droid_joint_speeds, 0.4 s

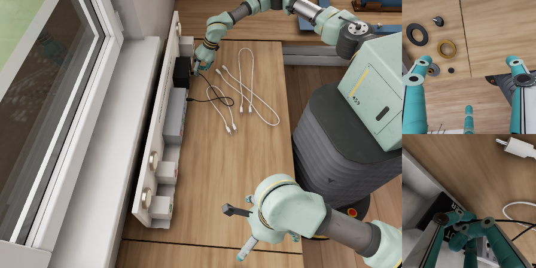R joints 77 78 -91 90 -110 60 80, 513 -530 756, 42 6 -91, -11 99 2, 5, tips 0 -2 140, -18 -10 95, -2 8 146. L joints 115 35 -102 76 -112 120 -90, 561 242 991, 0 0 -100, 0 -100 0, 142, tips 0 82 147, 71 -41 147, -71 -41 147. Torso joints 235. Base. Camera 716 338 1690, -11 -50 -86, -96 29 -4

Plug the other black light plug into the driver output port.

[0.01, -0.02, 0.01, -0.03, 0.01, 0.02, -0.02, 1.00, 0.000, 0.000, 0.000, 0.000, 0.000, 0.000, 0.000, 0.000, 0.000, 0.00, 0.00, 0.00, 0.00, 0.00, 0.00, 0.00, 0.00, 0.000, 0.000, 0.000, 0.000, 0.000, 0.000, 0.000, 0.000, 0.000, 0.000, 0.000, 0.000, 0.000]
